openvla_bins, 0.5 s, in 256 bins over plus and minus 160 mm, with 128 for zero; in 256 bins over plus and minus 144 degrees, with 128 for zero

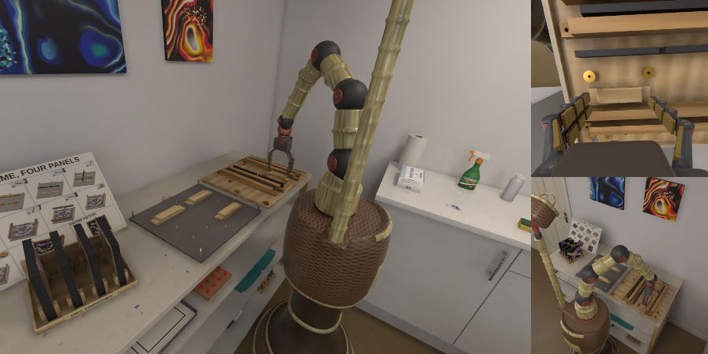R 79 -48 1446, -10 89 45, -85 -31 42, 112. Base. Camera 1515, 10 -89 -45

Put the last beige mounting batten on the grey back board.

125 146 137 128 128 128 217 128 128 128
